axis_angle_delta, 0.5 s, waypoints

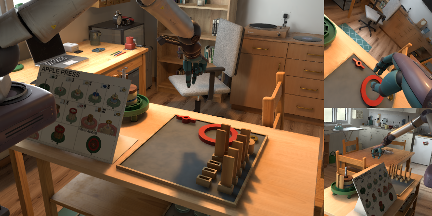R 655 -263 237, 0 0 -100, 99 13 0, 25, tips 15 27 124, 24 66 125, 7 67 125, -10 40 66, -21 39 59. Base. Camera -425 -663 651, 82 39 -41, 43 -90 1

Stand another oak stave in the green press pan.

position: -12.4 -16.7 -6.7; rotation: 0.03 0.01 -1.00 8.3; gripper: 2.5; thumb: 0.0 0.0 0.0; middle: 0.0 0.1 0.0; ring: 0.0 0.0 -0.1; little: 0.0 0.0 0.0
base: 0.0 0.0 0.0
